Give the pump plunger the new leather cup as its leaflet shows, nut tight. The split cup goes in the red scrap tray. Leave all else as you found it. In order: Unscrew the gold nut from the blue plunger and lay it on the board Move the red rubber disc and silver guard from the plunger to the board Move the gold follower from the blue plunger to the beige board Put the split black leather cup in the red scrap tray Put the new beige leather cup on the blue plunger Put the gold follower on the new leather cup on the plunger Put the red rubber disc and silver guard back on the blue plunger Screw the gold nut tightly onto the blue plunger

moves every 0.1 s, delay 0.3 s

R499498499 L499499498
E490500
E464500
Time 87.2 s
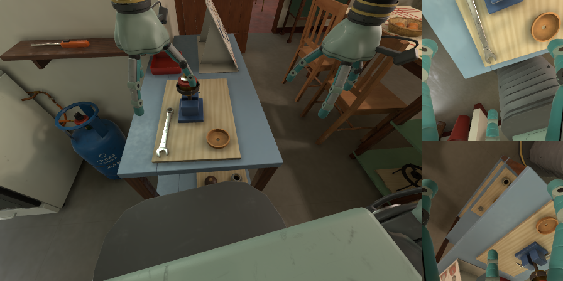C553 R567561339500600500403500475142t500418647i571541647m429541647e606482283 L468556334500600500597500525142t500582647i571459647m429459647e410504294 E486553

E432499
R500499498 E407499
R500499498 E402499
E420499
hold
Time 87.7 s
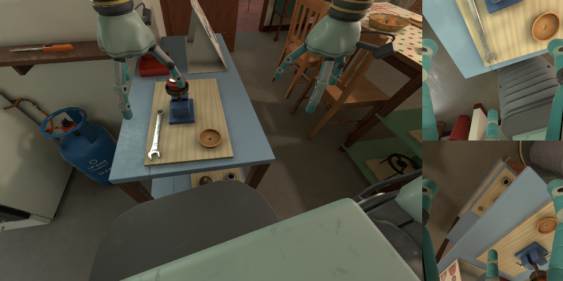C553 R556561345500600500406500465142t500418647i571541647m429541647e600482294 L457556330500600500594500535142t500582647i571459647m429459647e404504285 E480553

hold
hold
hold
L500499499
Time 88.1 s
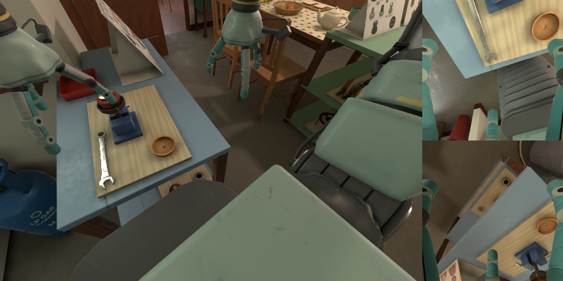C552 R514561357500600500424500435142t500418647i571541647m429541647e573482324 L426556309500600500576500565142t500582647i571459647m429459647e392505248 E460553

hold
hold
hold
hold
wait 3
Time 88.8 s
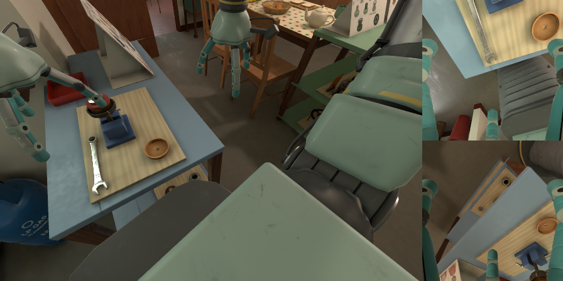C552 R510561357500600500426500433142t500418647i571541647m429541647e571482326 L424556307500600500574500567142t500582647i571459647m429459647e391505245 E459553

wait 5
R501498499
R503497499500501500500
R506496500501503501500
R510495501501504501500
R514494501501506502500
R517493502500507503500
R520492502500509503500
R523492502500510504500e524510493
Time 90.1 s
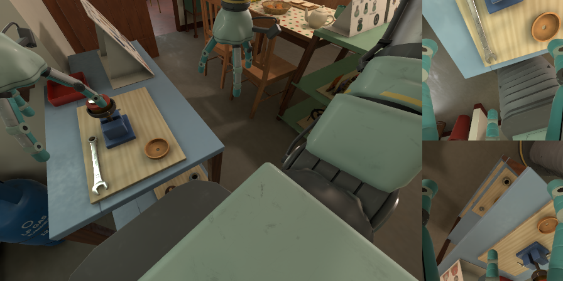C552 R512561358499600500424500435142t500418647i571541647m429541647e572482325 L424556307500600500574500567142t500582647i571459647m429459647e392505245 E459553

R526492502500511504500e527512492
R528493501499511505500e531516492
R530495500499512505500e532518491
R530496499498513506500e533520491
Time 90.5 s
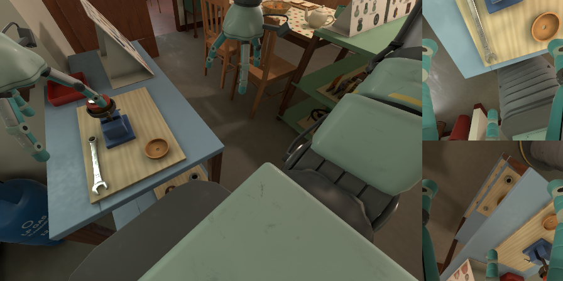C552 R517559359496600500419497441142t500418647i571541647m429541647e578484323 L424556307500600500574500567142t500582647i571459647m429459647e391505245 E459553

R531499498497514506500e534524491
R530501497496514507500e534527492
R529503496495513508500e534531492
R527506495495513508500e533535494
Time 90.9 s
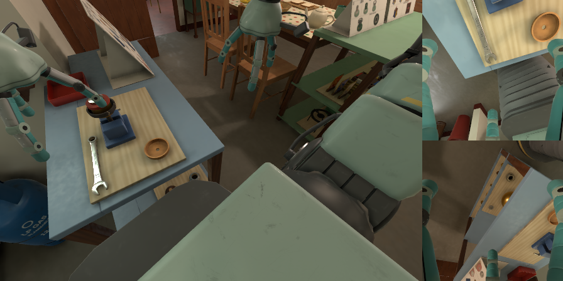C552 R524558360491600500414493450142t500418647i571541647m429541647e589489320 L424556307500600500574500567142t500582647i571459647m429459647e391505245 E459553

R524508494494512508500e532539496
R520511493493512509500e529542499
R516513493492510509500e526544501
R511515492491509509500e522546504
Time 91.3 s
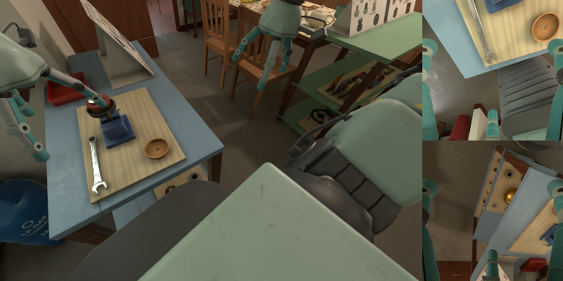C552 R534558359482598497408483465142t500418647i571541647m429541647e600498317 L424556307500600500574500567142t500582647i571459647m429459647e391505245 E459553

R506517492491508509500e518549508
R500517491490506508500e513549512
R494517491490504508500e508550516
R489516491490503507500e503549519
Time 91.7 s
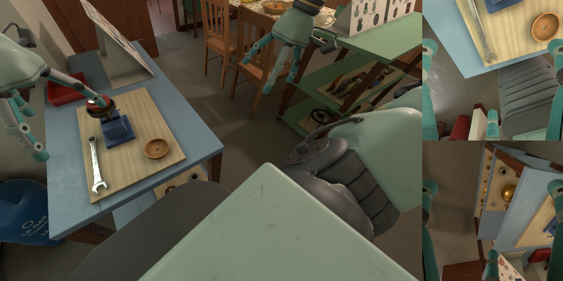C552 R539562358474596493407473476142t500418647i571541647m429541647e609511316 L424556307500600500574500567142t500582647i571459647m429459647e391505245 E459553

R484514492490501506500e498548523
R480511492491500505500e492544526
R476509492492498504500e487540529
R472506491493497502500e483536531
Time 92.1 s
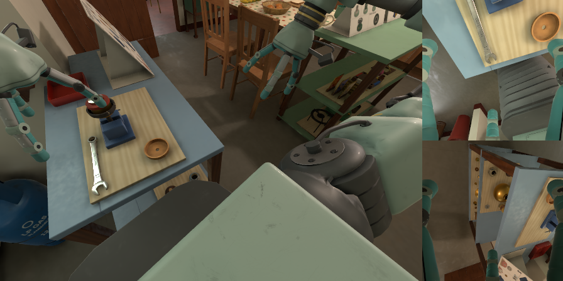C552 R538568355463592485409461486142t500418647i571541647m429541647e612525319 L424556307500600500574500567142t500582647i571459647m429459647e391505245 E459553

R470502491494495501500e478531534
R469498491495494500500e474524535
R468495492496494498500e470518535
R469491492497494497500e467512534
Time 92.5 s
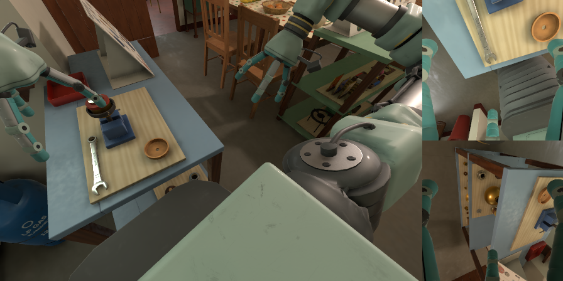C552 R532571353459588476411456489142t500418647i571541647m429541647e610538326 L424556307500600500574500567142t500582647i571459647m429459647e391505245 E459553

R469488492499494495500e466504533 Le501500502
R471485492501494494500e466497529
R472483492503495493500e465490528
R473479492504495492500e464484527
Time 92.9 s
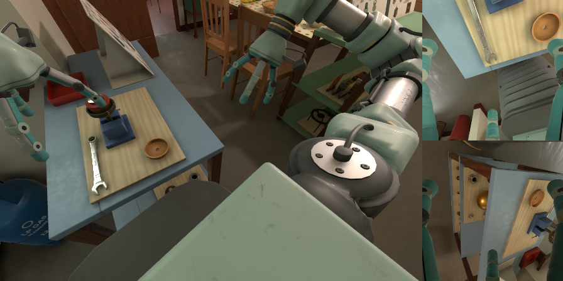C552 R523570351462587469411456486142t500418647i571541647m429541647e602544336 L424556307500600500574500567142t500582647i571459647m429459647e391505245 E459553

R476478492505496491500e466479523
R480477492506497491500e468475519
R483476493507498490500e470472516
R486475493508499490500e473469512
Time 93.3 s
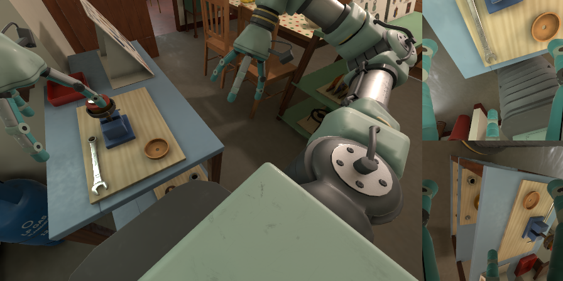C552 R515566349469590469409462481142t500418647i571541647m429541647e592543344 L424556307500600500574500567142t500582647i571459647m429459647e391504245 E459553

R488475494509500490500e474467509
R490475494509501491500e477467506
R492475494509502491500e479467503
R494475494509503492500e483467500
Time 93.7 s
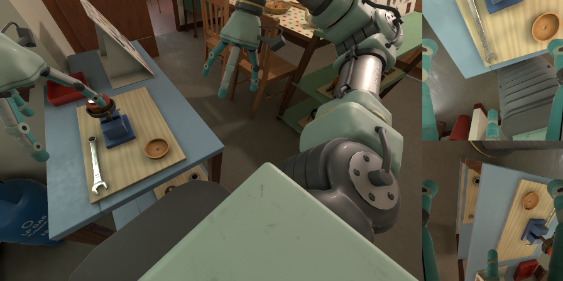C552 R510561347478594473407471477142t500418647i571541647m429541647e584535349 L424556307500600500574500567142t500582647i571459647m429459647e391504245 E459553

R496477495509503492500e485468498
R497478495509503493500e486470497
R498480495508504493500e487472496
R499481495508504494500e489475496
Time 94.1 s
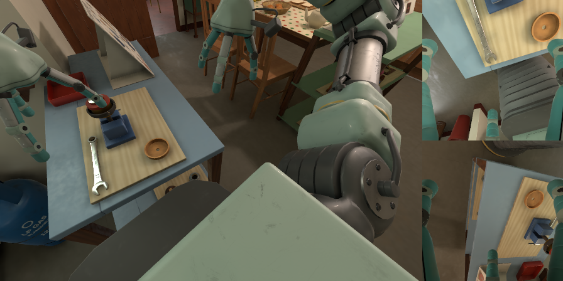C552 R507553346488598483404484475142t500418647i571541647m429541647e578525350 L424556307500600500574500567142t500582647i571459647m429459647e391504245 E459553

R500483496507504494500e491477495
R501484496506503495500e492480495
R501487497505503496500e494483495
R501489497505503497500
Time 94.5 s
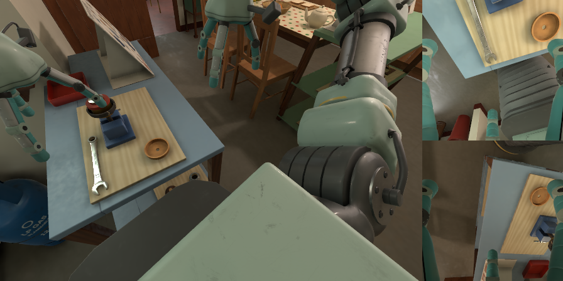C552 R506548345494599491403492478142t500418647i571541647m429541647e574517349 L424556307500600500574500567142t500582647i571459647m429459647e391504245 E459553

R501491497
hold
hold
R500497498
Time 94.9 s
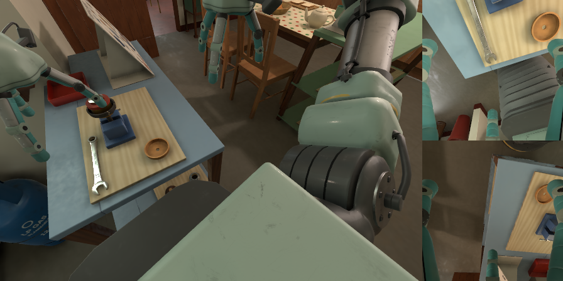C552 R507544345499600498402499481142t500418647i571541647m429541647e573511347 L424556307500600500574500567142t500582647i571459647m429459647e392504245 E459553

hold
hold
hold
hold
R500498497
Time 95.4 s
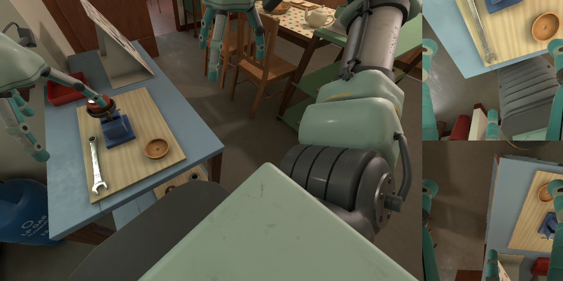C552 R507542345500600500402500482142t500418647i571541647m429541647e572510347 L424556307500600500574500567142t500582647i571459647m429459647e392504245 E459553

R500497496
hold
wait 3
L500498498
R500495499e498495500 L500495498e500498501
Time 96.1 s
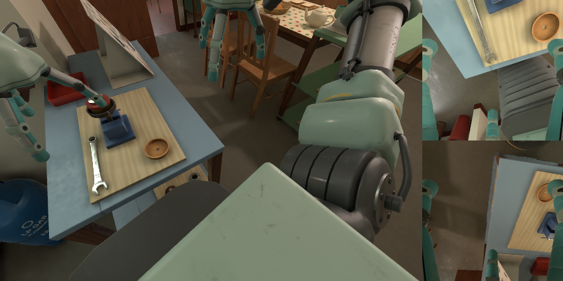C552 R507542344500600500402500482142t500418647i571541647m429541647e572510347 L424556307500600500574500567142t500582647i571459647m429459647e392504245 E459553

R500490499e498490500 L500490498e500493501
R499483498e498483501 L500483498e500486501
R500477498e498477501 L500477498e500479502
R500470498e497472501 L500470498e501473501
R500464498e497467500 L500464498e502468501
R500463498e497466500 L500463499e502467501
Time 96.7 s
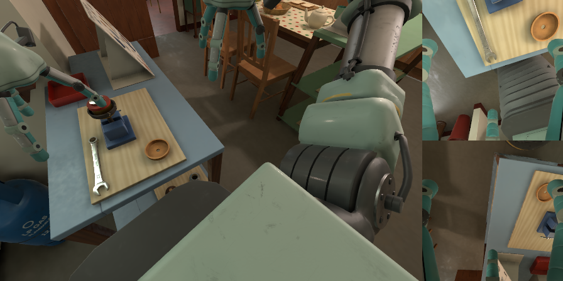C552 R507542344500600500402500482142t500418647i571541647m429541647e572509346 L424556307500600500574500567142t500582647i571459647m429459647e391504245 E459553

R500463498e497465500 L500463499e502467501
R500465499e498467500 L500466499e501468502
R500467499e498468501 L500467498e501469501
R500467499e498468501 L500468498e501469501
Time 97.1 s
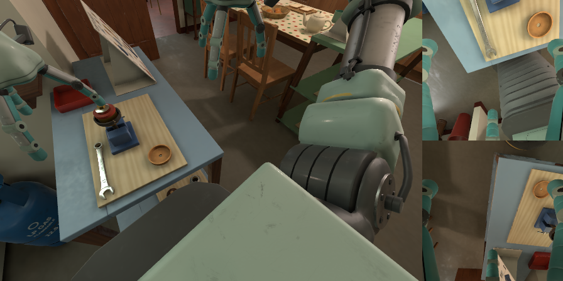C552 R507541344500600500402500482142t500418647i571541647m429541647e572509346 L424555307500600500574500567142t500582647i571459647m429459647e392504245 E459553

R500467498e498468501 L500467498e501469501
R500468498e498469501 L500468498e500470502
R500468498e498469501 L500468498e500470502
R500468498e498469501 L500468498e500470502
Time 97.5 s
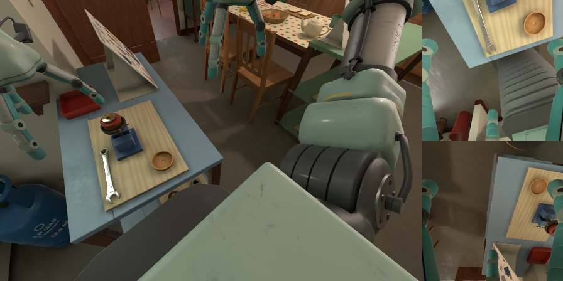C552 R507540344500600500402500482142t500418647i571541647m429541647e572508346 L424554307500600500574500567142t500582647i571459647m429459647e392503245 E459553

R500467498e498469501 L500468498e500470502
R500467498e498468501 L500468498e500470502
R500466498e497468501 L500467498e500469502
R500467498e497467501 L500467498e501469502
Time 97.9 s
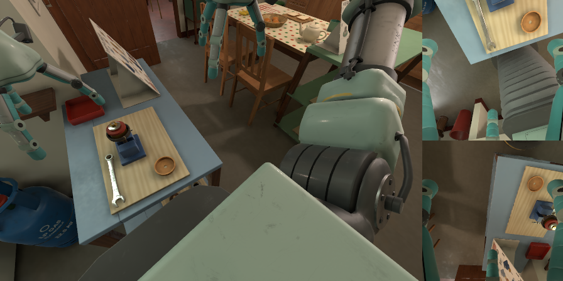C552 R507540344500600500402500482142t500418647i571541647m429541647e572508346 L424554307500600500574500567142t500582647i571459647m429459647e392503245 E459553

R500467498e498468501 L500467498e501469502
R500468498e498469501 L500468498e501470502
R500469498e498469501 L500469499e501471502
R500470498e498471502 L500470499e500472502
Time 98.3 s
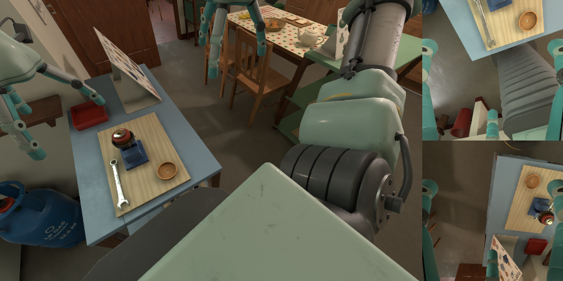C552 R507540344500600500402500482142t500418647i571541647m429541647e572508346 L424554307500600500574500567142t500582647i571459647m429459647e392503245 E459553

R500474498e498473503 L500474499e499474503
R500479498e498478503 L500480498e498479502
R500486498 L500487498
hold
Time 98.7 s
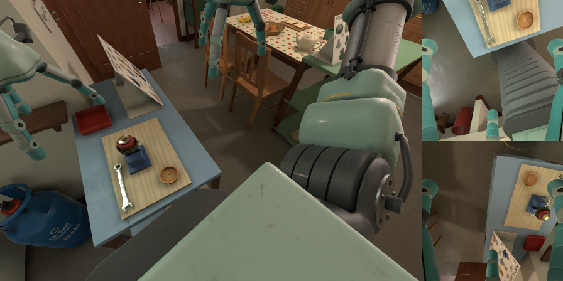C552 R507540344500600500402500482142t500418647i571541647m429541647e572508346 L424554307500600500574500567142t500582647i571459647m429459647e392503245 E459553

hold
hold
hold
B497496505
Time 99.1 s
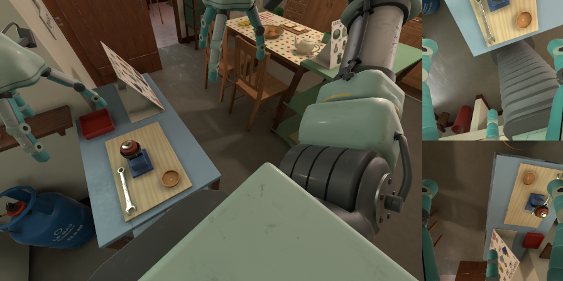C552 R507542344500600500402500482142t500418647i571541647m429541647e572510347 L424556307500600500574500567142t500582647i571459647m429459647e391505245 E459553

B492490514
B487482524
B482475533
B478467542
B473461551
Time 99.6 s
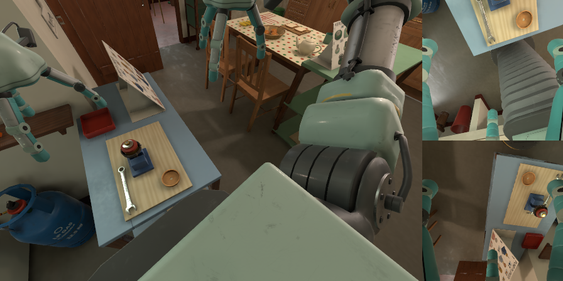C552 R508542344500600500402500482142t500418647i571541647m429541647e574509346 L425556307500600500574500567142t500582647i571459647m429459647e393504245 E459553

R503499501500500500500 B470455559
B466450565
R500499500 B464445571
B461442576
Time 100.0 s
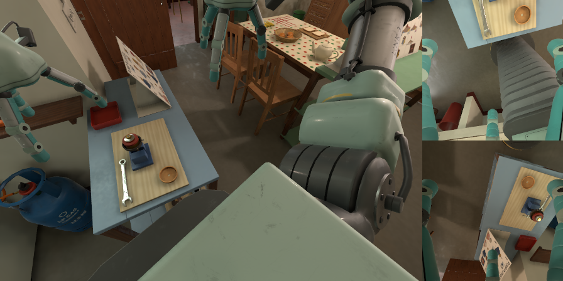C552 R508541344500600500402500482142t500418647i571541647m429541647e574509347 L425556307500600500574500567142t500582647i571459647m429459647e393504245 E459553

B460439579
B459436581
B459435583
B458435583
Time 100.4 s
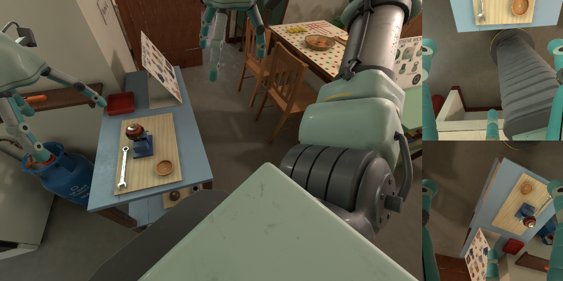C552 R507542344500600500402500482142t500418647i571541647m429541647e573509347 L425556307500600500574500567142t500582647i571459647m429459647e392504245 E459553

B459437582
B460439579
B462442576
B464445570
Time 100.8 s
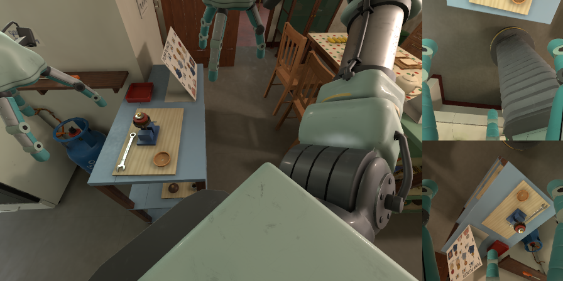C552 R507542345500600500402500482142t500418647i571541647m429541647e572509347 L424556307500600500574500567142t500582647i571459647m429459647e391504246 E459553

B467450565
B470456558
B474462550
B478468541
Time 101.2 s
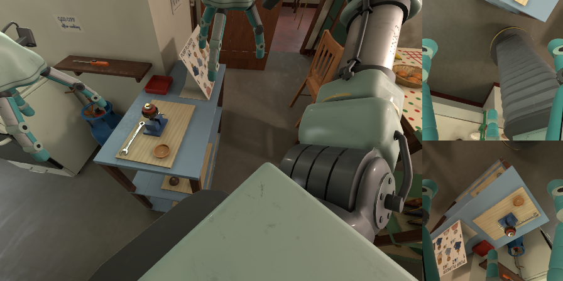C552 R507542345500600500402500482142t500418647i571541647m429541647e571509347 L424556307500600500574500567142t500582647i571459647m429459647e391505245 E459553

B483475533
B487483523
B493490513
B497496505
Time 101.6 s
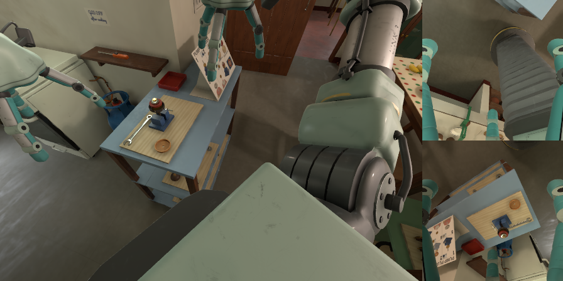C552 R506542344500600500402500482142t500418647i571541647m429541647e571509348 L424556307500600500574500567142t500582647i571459647m429459647e392505244 E459553

B499496504
B498492508
B497486513
B496481518
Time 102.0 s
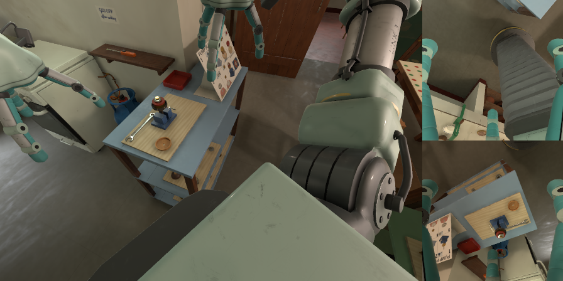C552 R506542344500600500402500482142t500418647i571541647m429541647e570509347 L423556307500600500574500567142t500582647i571459647m429459647e390505245 E459553

B495476522
B494471527
B492466531
B492462536
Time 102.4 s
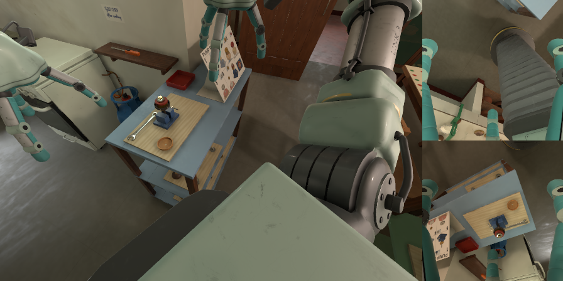C552 R508542344500600500402500482142t500418647i571541647m429541647e574509347 L425556307500600500574500567142t500582647i571459647m429459647e393504246 E459553

B491458540
B491454543
B490449546
B490446550
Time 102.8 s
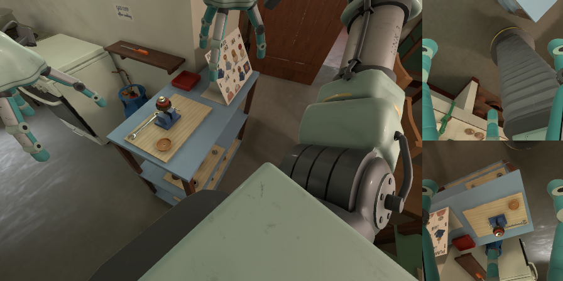C552 R507542344500600500402500482142t500418647i571541647m429541647e573509347 L425556307500600500574500567142t500582647i571459647m429459647e392504245 E459553

B489443553
B488440555
B488438557
B488436560
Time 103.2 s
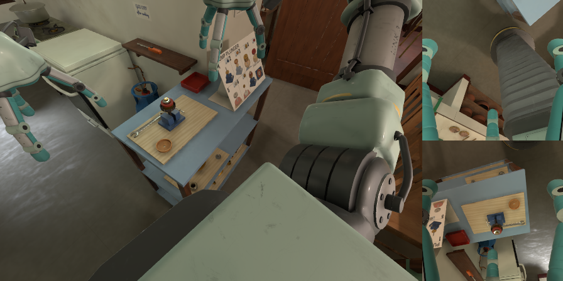C552 R507542344500600500402500482142t500418647i571541647m429541647e573509350 L425556307500600500574500567142t500582647i571459647m429459647e395504245 E459553

B488434562
B488432563
B488431563
B488431564
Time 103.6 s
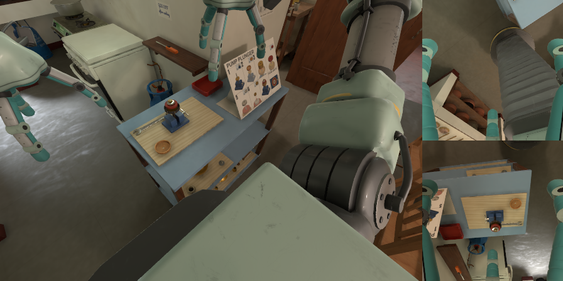C552 R507542344500600500402500482142t500418647i571541647m429541647e572509347 L424556307500600500574500567142t500582647i571459647m429459647e392504246 E459553

B487431564
B487431564
B487432563
B488433563
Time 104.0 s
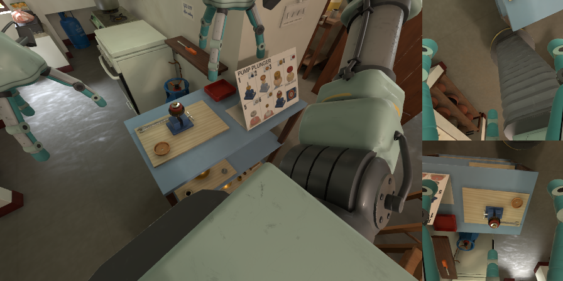C552 R507542345500600500402500482142t500418647i571541647m429541647e572509347 L424556307500600500574500567142t500582647i571459647m429459647e392504245 E459553

B488434561
B488436559
B488438557
B489441555
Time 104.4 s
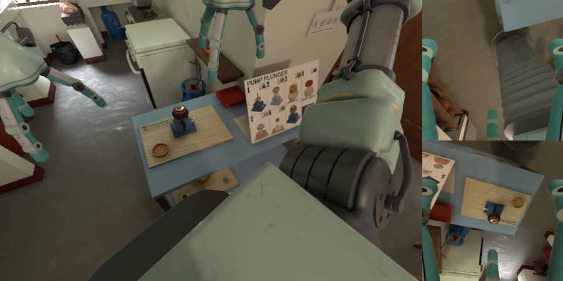C552 R507542344500600500402500482142t500418647i571541647m429541647e572509347 L424556307500600500574500567142t500582647i571459647m429459647e391504245 E459553

B490443553
B490447549
B490450546
B491455542
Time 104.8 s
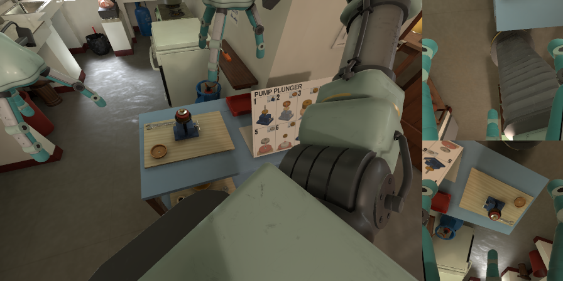C552 R507542344500600500402500482142t500418647i571541647m429541647e571509346 L424556307500600500574500567142t500582647i571459647m429459647e391504245 E459553

B492458539
B492463535
B493467531
B494472526
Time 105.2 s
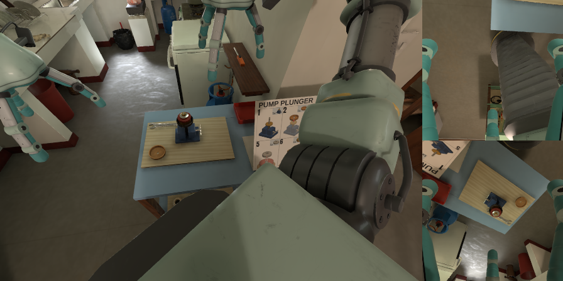C552 R507542344500600500402500482142t500418647i571541647m429541647e571509346 L424556307500600500574500567142t500582647i571459647m429459647e391504244 E459553

B495477522
B495482517
B497487512
B498492507
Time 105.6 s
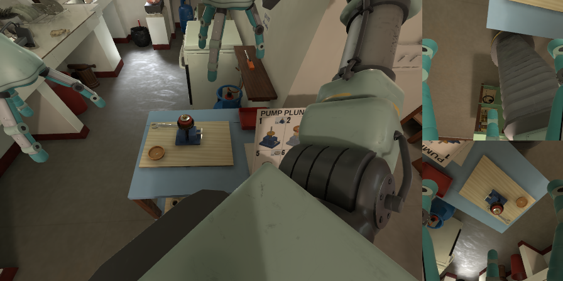C552 R507542344500600500402500482142t500418647i571541647m429541647e571509347 L424556307500600500574500567142t500582647i571459647m429459647e392504244 E459553

hold
hold
hold
hold
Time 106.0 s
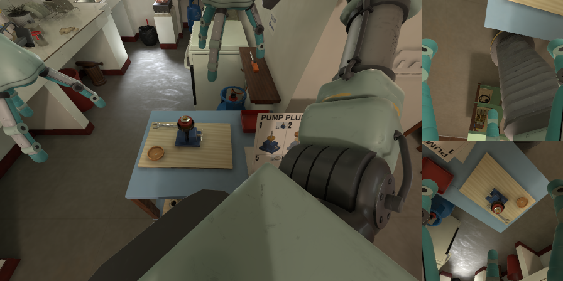C552 R507542344500600500402500482142t500418647i571541647m429541647e571509346 L424556307500600500574500567142t500582647i571459647m429459647e391504244 E459553

hold
hold
hold
hold
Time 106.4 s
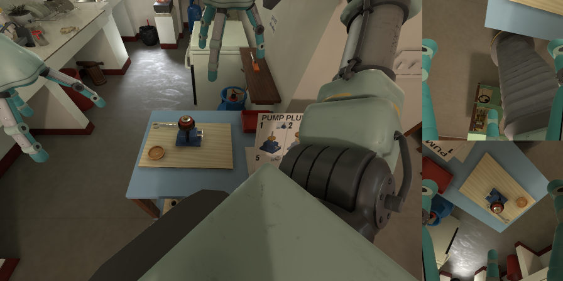C552 R507542344500600500402500482142t500418647i571541647m429541647e572509347 L424556307500600500574500567142t500582647i571459647m429459647e392504245 E459553

hold
R492510504500501500500t500502500i499499500m501499500 L490499486
R485522510500502500500t500510500i492495500m509495500 L481499475
R477536518500503500500t500512500i490494500m510494500 L470500464
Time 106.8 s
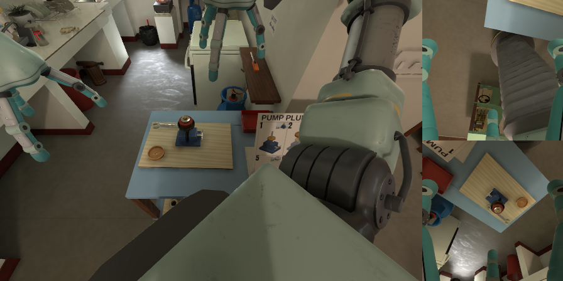C552 R507542344500600500402500482142t500418647i571541647m429541647e572509346 L424556307500600500574500567142t500582647i571459647m429459647e391504245 E459553

R471545522500504500500t500511500i490495500m509495500 L464500457
R467550524500504500500t500507499i491495499m509495499 L460500453
R466553525501505500500t500506500i491495500m509495500 L459499450
R466554525501505500500t500505500i491495500m509495500 L459498449
